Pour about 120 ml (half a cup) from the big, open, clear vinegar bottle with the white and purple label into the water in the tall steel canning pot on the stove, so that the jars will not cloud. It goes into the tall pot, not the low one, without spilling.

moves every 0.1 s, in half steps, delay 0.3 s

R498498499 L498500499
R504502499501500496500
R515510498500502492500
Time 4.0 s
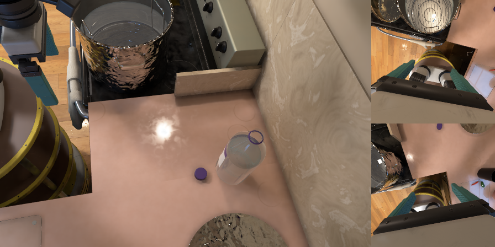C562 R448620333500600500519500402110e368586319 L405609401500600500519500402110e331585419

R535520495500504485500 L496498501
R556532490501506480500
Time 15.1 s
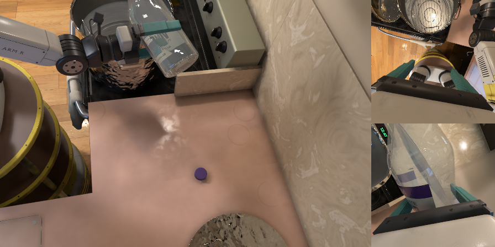C562 R510642388592507538515403481104e379588335 L405609401500600500519500402110e331585419

R498494499493500496500
R498492499497500497500
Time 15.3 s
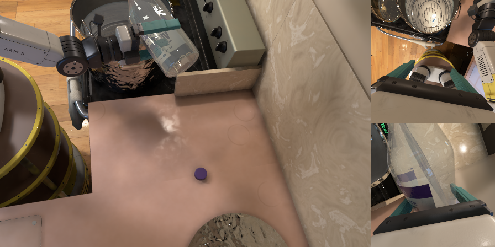C562 R510642388593504537510402486104e379588336 L405609401500600500519500402110e331585419

hold
R496494499500500500500
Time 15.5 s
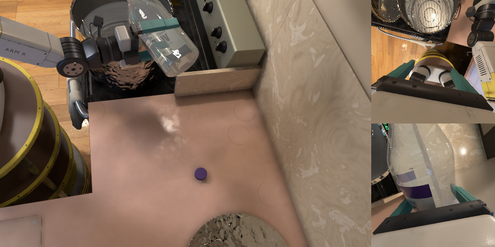C562 R510642388593503537507401490104e380588336 L405609401500600500519500402110e331585419

hold
hold
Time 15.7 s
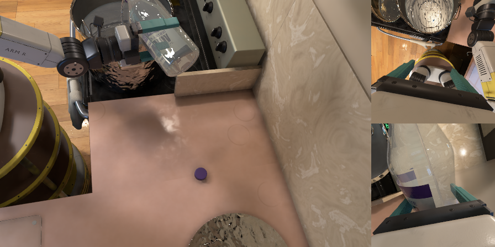C562 R510642388593502537506401491104e380588337 L405609401500600500519500402110e331585419

hold
hold
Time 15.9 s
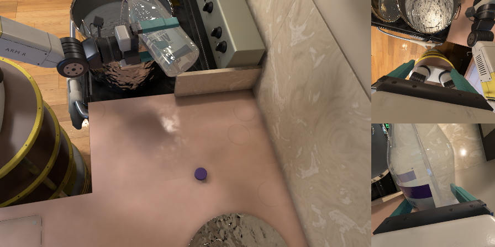C562 R510642388593503537506401492104e380588337 L405609401500600500519500402110e331585419

hold
hold
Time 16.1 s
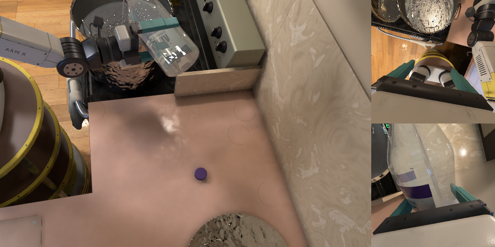C562 R510642388593503537506401492104e380588337 L405609401500600500519500402110e331585419

hold
hold
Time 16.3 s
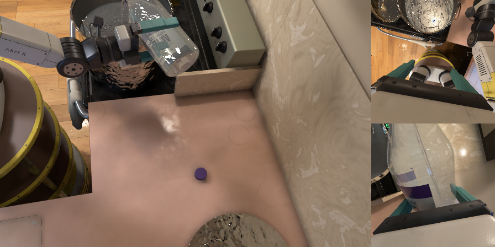C562 R510642388593503537506401492104e380588337 L405609401500600500519500402110e331585419

hold
hold
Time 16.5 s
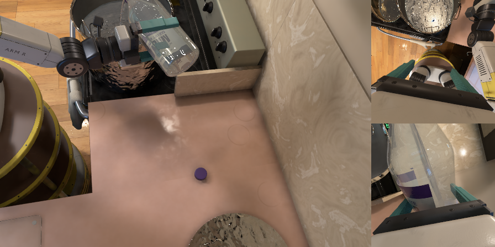C562 R510642388593503537506401492104e380588337 L405609401500600500519500402110e331585419

hold
hold
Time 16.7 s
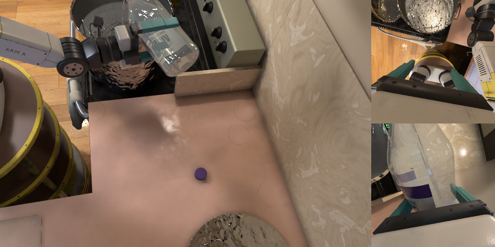C562 R510642388593503537506401492104e380588337 L405609401500600500519500402110e331585419

hold
hold
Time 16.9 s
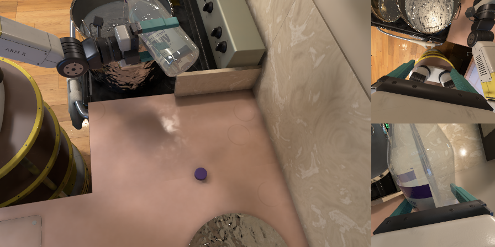C562 R510642388593503537506401492104e380588337 L405609401500600500519500402110e331585419

hold
hold
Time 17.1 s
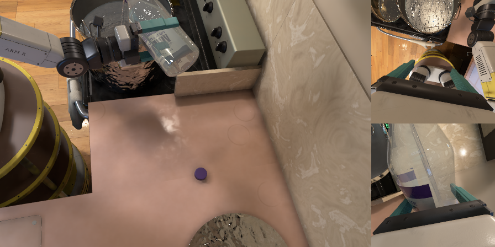C562 R510642388593503537506401492104e380588337 L405609401500600500519500402110e331585419

R498494499503500503500
R498494499507500506500
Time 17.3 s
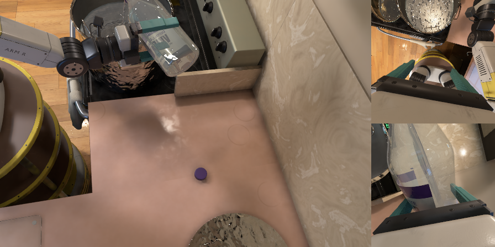C562 R510642388593503537506401492104e380588337 L405609401500600500519500402110e331585419

R496494499511500507500
R496496499514500510500
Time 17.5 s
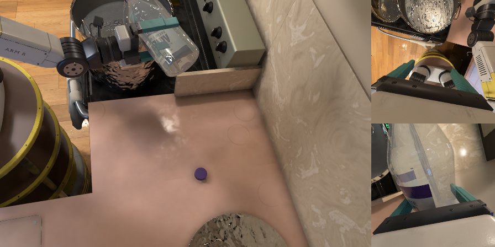C562 R510642388593503537506401492104e380588337 L405609401500600500519500402110e331585419

R498496499514500510500
R498496499512500509500
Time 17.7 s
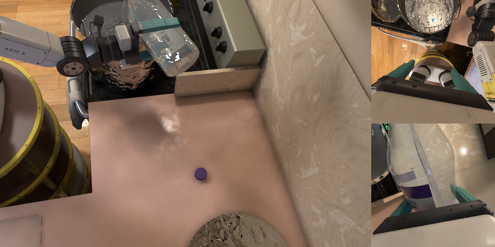C562 R510642388593504537509401489104e379588336 L405609401500600500519500402110e331585419

R496496499513500507500
R496494499511500507500
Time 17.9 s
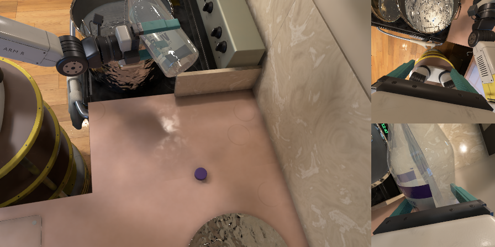C562 R510642388593506537513402483104e379588336 L405609401500600500519500402110e331585419

R496494499507500506500
hold
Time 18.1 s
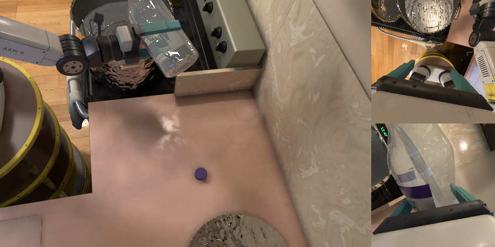C562 R510643388592507538516404479104e379588335 L405609401500600500519500402110e331585419

hold
hold
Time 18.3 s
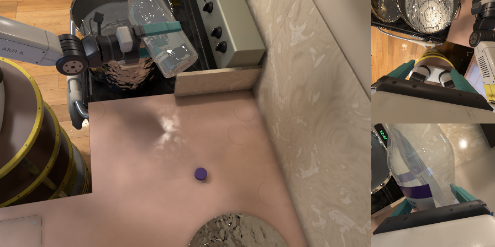C562 R510643388592508538519405475104e379588334 L405609401500600500519500402110e331585419

hold
hold
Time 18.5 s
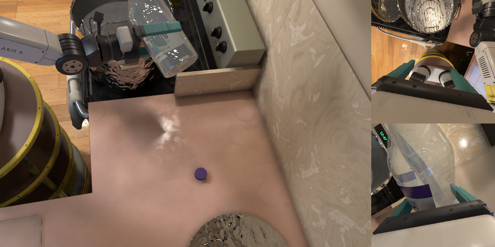C562 R509642388592509538519405475104e379588334 L405609401500600500519500402110e331585419

R496492499
hold
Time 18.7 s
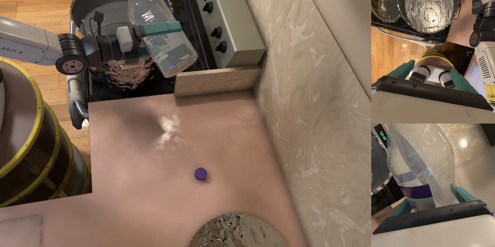C562 R509642388592509538519405475104e379588334 L405609401500600500519500402110e331585419

hold
R496494501
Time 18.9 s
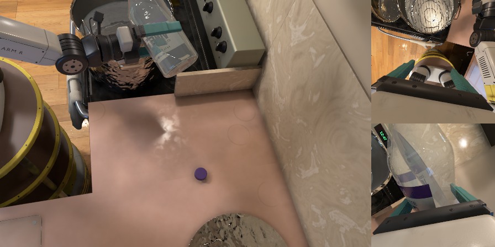C562 R509642388592509538519405475104e379588334 L405609401500600500519500402110e331585419

hold
R499494498502500501500
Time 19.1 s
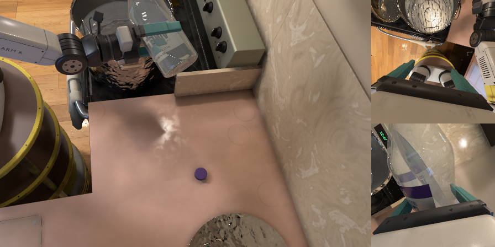C562 R509642388592509538519405475104e378588334 L405609401500600500519500402110e331585419

R505492489
R512490478504500501500
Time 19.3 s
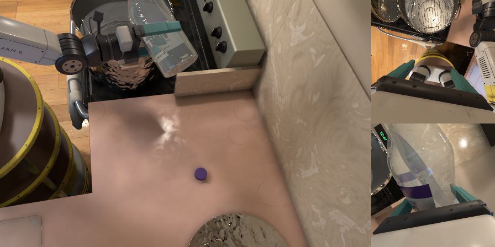C562 R509642388592509538519405475104e378588334 L405609401500600500519500402110e331585419

R524494465509500506500
R535500453514502510500
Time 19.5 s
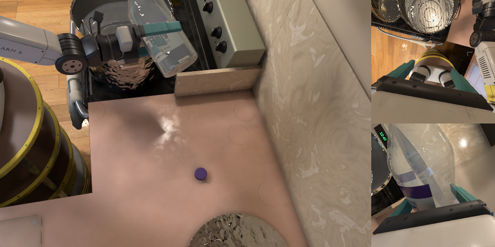C562 R509642388592509538519405474104e378588334 L405609401500600500519500402110e331585419

R543504445519504513500
R546510444525506517500
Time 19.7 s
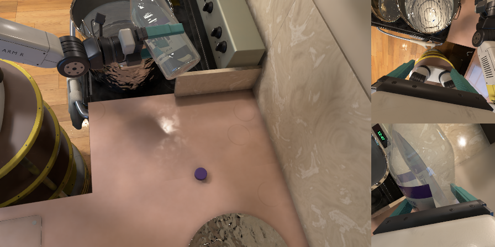C562 R511642386592508538520406473104e379588333 L405609401500600500519500402110e331585419

R546512444525510517500
R543514447525512517500
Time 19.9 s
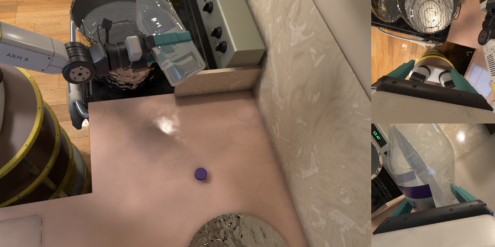C562 R516643380592510538524409466104e381588332 L405609401500600500519500402110e331585419

R539516452525512517500
R539518454525512515500
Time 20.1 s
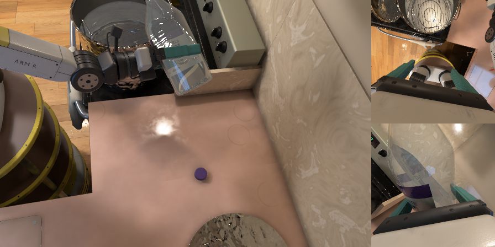C562 R522644374592513537530415457104e384590331 L405609401500600500519500402110e331585419

R539518454526512513500e539518502
R537520454526512513500
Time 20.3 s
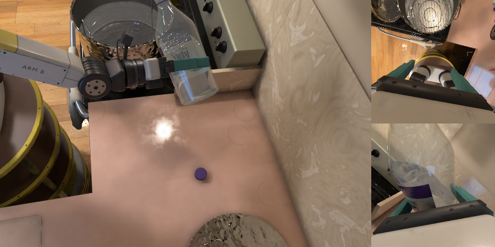C562 R526646370592516535532420450104e388591330 L405609401500600500519500402110e331585419

R537520454526514513500
R536522456527514513500
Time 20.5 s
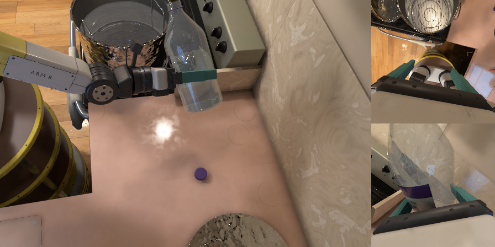C562 R532650364593518532535429438104e391592330 L405609401500600500519500402110e331585419

R536524458528514512500
R537526454526514511500
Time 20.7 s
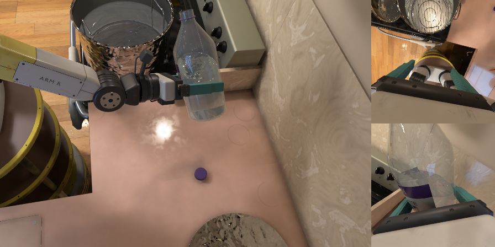C562 R536653358593520530536438430104e395594330 L405609401500600500519500402110e331585419

R538526456527514509500
R536528456527514509500
